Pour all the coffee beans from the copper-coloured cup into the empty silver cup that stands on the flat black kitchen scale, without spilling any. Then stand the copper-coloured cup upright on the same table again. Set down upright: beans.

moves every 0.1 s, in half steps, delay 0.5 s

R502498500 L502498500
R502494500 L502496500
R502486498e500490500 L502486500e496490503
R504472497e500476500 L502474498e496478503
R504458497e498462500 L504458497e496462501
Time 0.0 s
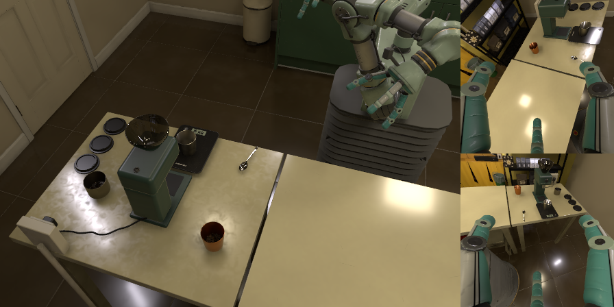C549 R558680586446550432442536573142t500418647i571541647m429541647e603706666 L587675439429565474457488590142t500582647i571459647m429459647e584641506

R504446497e498450498 L504446497e496454503
R502436500e498442498 L504436499e498448502
R502434500e500440498 L502436500e497446505
R502436500e500440498 L502436500e497446505
R502442498e500446500 L502442498e496446503
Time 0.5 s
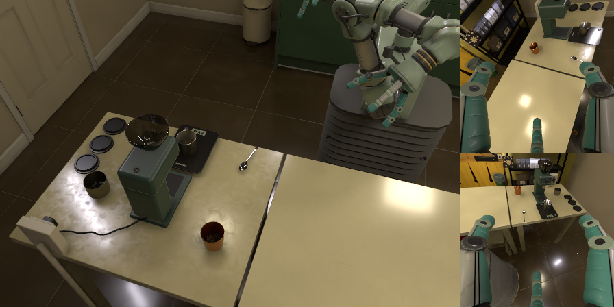C549 R558678586446550432442536573142t500418647i571541647m429541647e603703666 L586673439429565474457489590142t500582647i571459647m429459647e584638506

R502444498e500446500 L502444498e496448501
R504442497e500448500 L502444498e496448501
R504444499e500448500 L504446499e494448501
R504442499e498448500 L504444499e494448501
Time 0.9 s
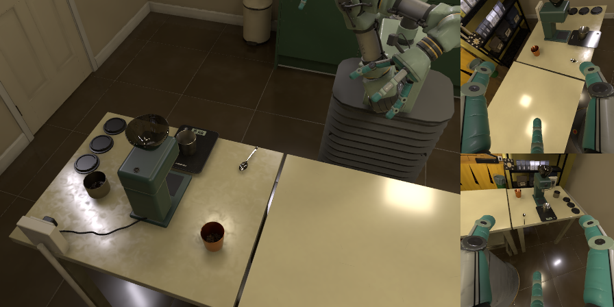C549 R558668586446550432442536573142t500418647i571541647m429541647e603693665 L587663439429565474457488590142t500582647i571459647m429459647e584629506

R502444500e498448500 L504444499e494448503
R502444500e498448500 L502442498e494448503
R502444498e498448500 L502444498e494448503
R502442498e500446500 L502442498e496446503
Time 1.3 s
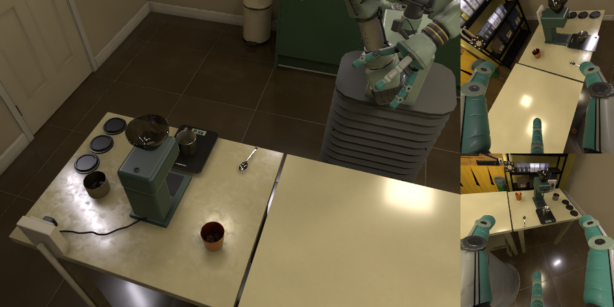C549 R558659586446550432442536573142t500418647i571541647m429541647e603684665 L587654439429565474457488590142t500582647i571459647m429459647e584620506

R502442498e500446500 L502444500e494446503
R504442499e500446500 L502442500e494446503
R504442499e500448500 L504444499e494446503
R504448499e498452502 L504450499e492448501
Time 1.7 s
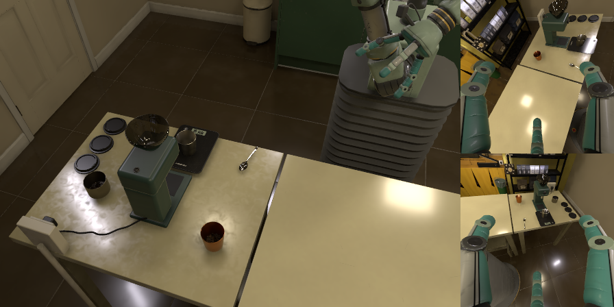C549 R558650586446550432442536573142t500418647i571541647m429541647e603675665 L587645439429565474457489590142t500582647i571459647m429459647e584611506

R502460498e498462502 L504460497e492452499
R502474498 L502474498e492468499
hold
hold
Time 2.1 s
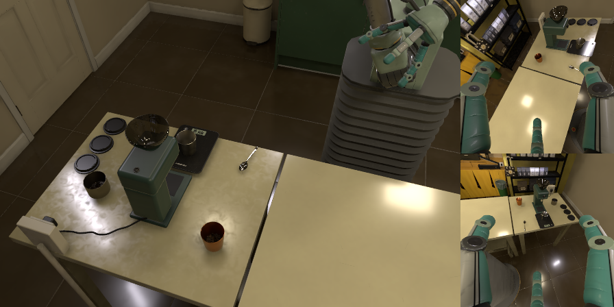C549 R558641586446550432442536573142t500418647i571541647m429541647e603666665 L587636439429565474457488590142t500582647i571459647m429459647e584602506

hold
hold
hold
Lt500498500i497502500m497498498
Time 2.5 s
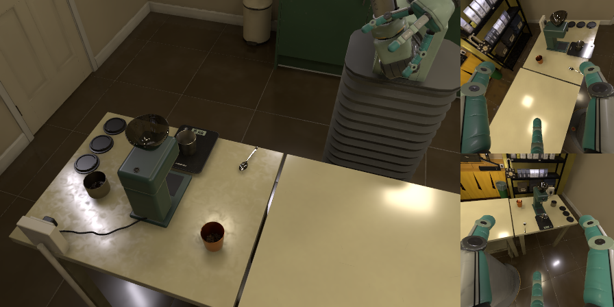C549 R558635586446550432442536573142t500418647i571541647m429541647e603661666 L587630439429565474457489590142t500582647i571459647m429459647e584595506

Lt500496501i493504502m494497497
Lt500481505i483510505
Lt500480505i482510504
Lt500483503i485508502
Lt500489501i490506500
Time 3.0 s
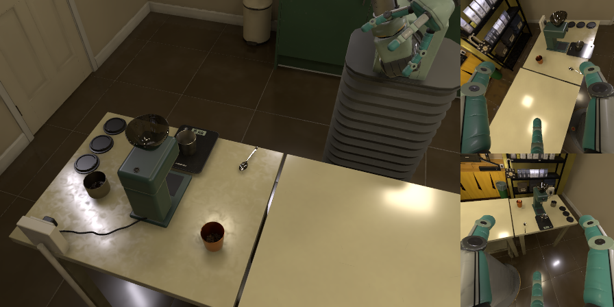C549 R557635586446550432442536573142t500418647i571541647m429541647e603661666 L586630439429565474457488590142t500582647i571459647m429459646e584595506

Lt500492500i492505499
Lt500492500i493505499
Lt500492499i493504498
Lt500493498i493504498
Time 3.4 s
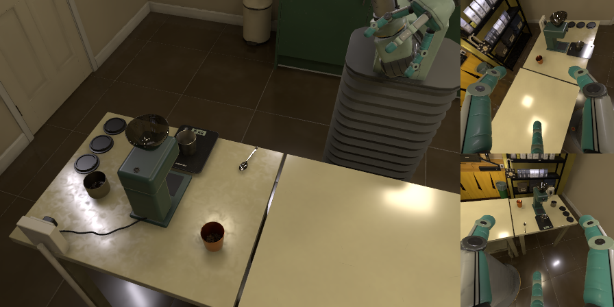C549 R557635586446550432442536573142t500418647i571541647m429541647e603661666 L587630439429565474457488590126t500563651i554469651m423456644e584595506

Lt500493498i494503498
Lt500492497i495502498
Lt500492497
hold
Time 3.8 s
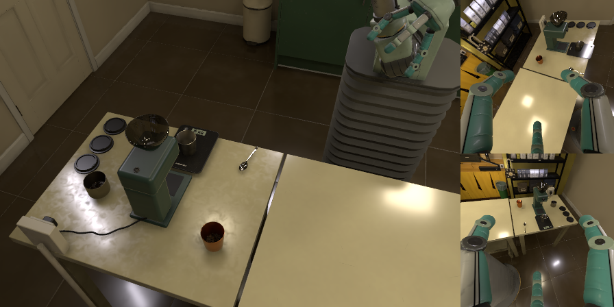C549 R558635586446550432442536573142t500418647i571541647m429541647e603661666 L587630439429565474457488590109t500551651i543476650m423456644e584595506

hold
hold
L506496497
hold
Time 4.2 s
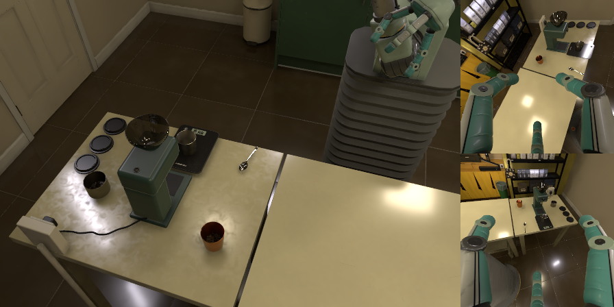C549 R557635586446550432442536573142t500418647i571541647m429541647e603661666 L587630439429565474457488590099t500542649i536479647m423456644e584595506

hold
hold
hold
L495506497
L485516493498502498500
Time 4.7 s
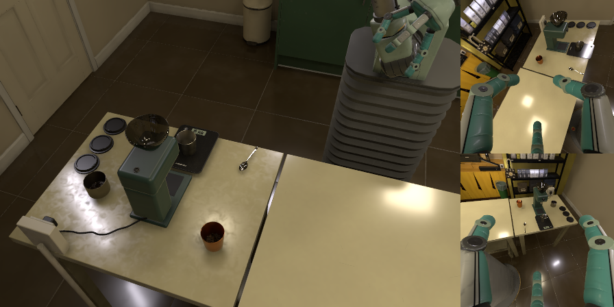C549 R557635586446550432442536573142t500418647i571541647m429541647e603661666 L587630439429565474457489590096t500538647i536479647m423456644e584595506

L465534486495504497500
L445552477491506495500
L424574470489508494500
L407590465486510492500
L398600463486512492500
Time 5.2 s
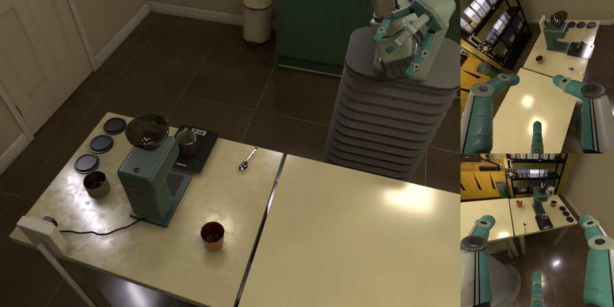C549 R558635586446550432442536573142t500418647i571541647m429541647e603661666 L586631438429565474457489590096t500538647i536479647m423456644e583596505

L396606461486512490500
L396608463484512491500
L399610465484512491500
L399610467482512491500e401640489
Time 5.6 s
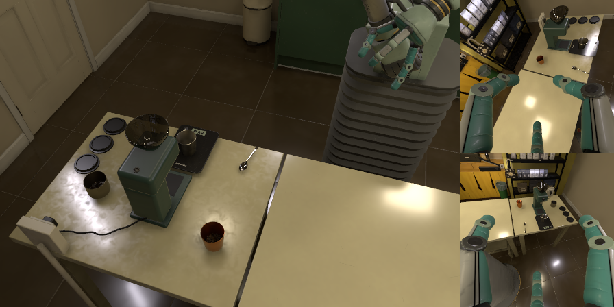C549 R558635586446550432442536573142t500418647i571541647m429541647e603661666 L575641434430566473461495592096t500538647i535479647m423456644e570603501

L399612467482514491500
L399614469482514491500
L400614471482514491500
L402616470482514491500
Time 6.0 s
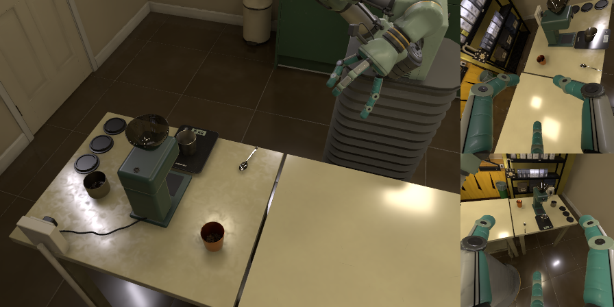C549 R557635586446550432442536573142t500418647i571541647m429541647e603661666 L559657429431568473466504594096t500538647i535479647m423456644e557615497

L402618472482516489500
Re498502498 L404620474480516489500e474724504
L405622476480516489500e495716509
L405622478480516489500e515716507
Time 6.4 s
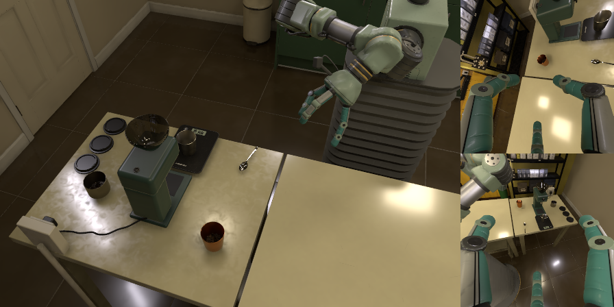C549 R557635586446550432442536573142t500418647i571541647m429541647e603661666 L540677423433569471475516596096t500538647i535479647m423456644e538645495

L405622480480518489500e536716498
R504498501 L408626481478518488500e554708493
L408628483478520488500
L410630485475520486500
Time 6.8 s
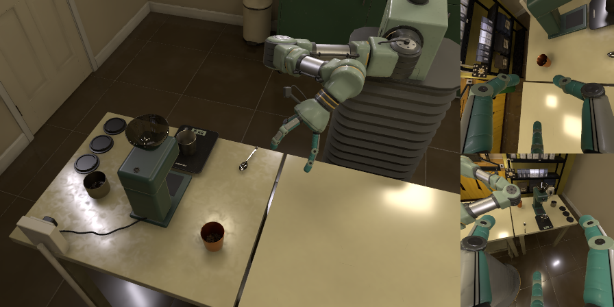C549 R557635586446550432442536573142t500418647i571541647m429541647e603661665 L525697418436570469484528595096t500538647i535479647m423456644e533678495

L412630487475522486500
L417628488473522486500
L421622489473522486500
L434608491473522486500
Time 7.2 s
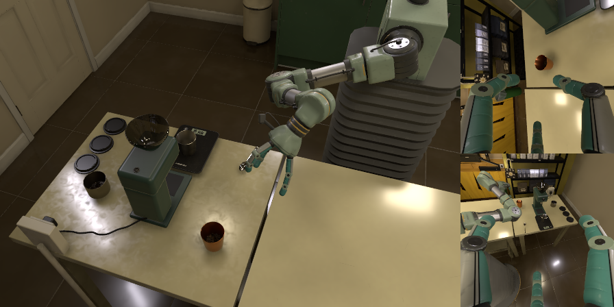C549 R557635586446550432442536573142t500418647i571541647m429541647e603661666 L509717414438571466496540592096t500538647i535479647m423456644e539710494

L446588493476520488500
L461564495482514491500
L473542497487510494500
L486522500
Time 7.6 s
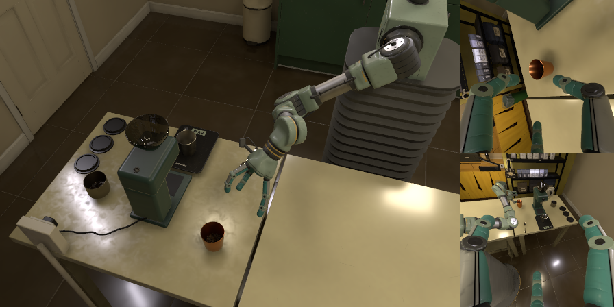C549 R557635586446550432442536573142t500418647i571541647m429541647e603661666 L498735412440571464509551586096t500538647i535479647m423456644e546724493

L494508501
Le506506497
hold
hold
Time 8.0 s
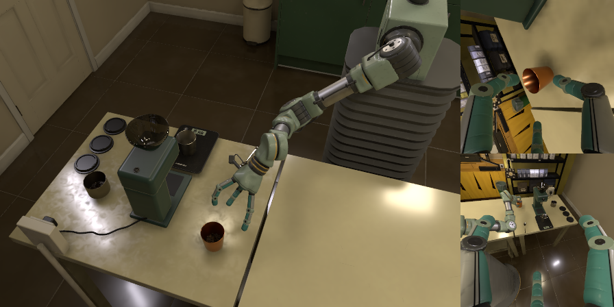C549 R557635586446550432442536573142t500418647i571541647m429541647e603661666 L488751410441571461522560577096t500538647i535479647m423456644e551732492

hold
hold
hold
hold
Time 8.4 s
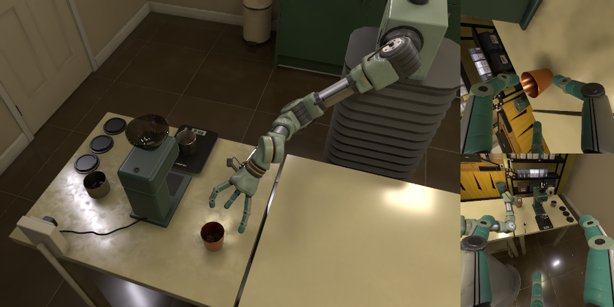C549 R557635586446550432442536573142t500418647i571541647m429541647e603661666 L487752410441571461523561576096t500538647i535479647m423456644e552733492

L502496502
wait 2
L496502499
L487512496
L471528487e490488492
L462542480e478472490
L455552473e469456487
L454554469e470456479
L460550468e475460470
